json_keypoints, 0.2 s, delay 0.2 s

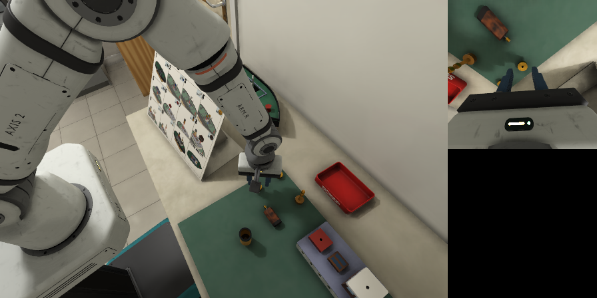R 522 -173 59, 0 0 -100, -70 71 0, 40. Base. Camera 307 -386 675, 28 50 -82, 79 -60 -10
{"arm": {"points": [523.0, -173.6, 178.8, 543.4, -194.6, 58.6, 501.4, -152.1, 58.9]}, "base": [0.0, 0.0, 0.000]}

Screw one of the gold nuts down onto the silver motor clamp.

{"arm": {"points": [522.3, -172.9, 171.2, 542.7, -194.0, 51.0, 500.7, -151.5, 51.3]}, "base": [0.2, 0.0, 0.000]}
